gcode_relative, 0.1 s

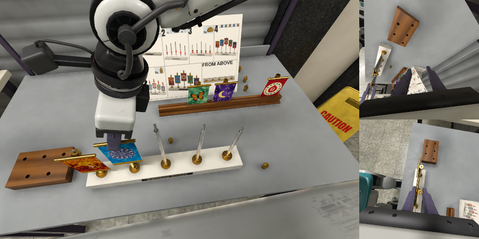R 334 98 230, 1 34 -94, 100 -3 0, 22. L 462 411 263, 42 -53 -74, 78 62 0, 51. Base. Head -10 55. Camera 141 -12 551, 56 -10 -82, -17 -99 0

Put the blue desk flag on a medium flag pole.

T1 G91 G1 X0.0 Y0.0 Z0.0 A0.0 B0.0 C0.0 S45.9
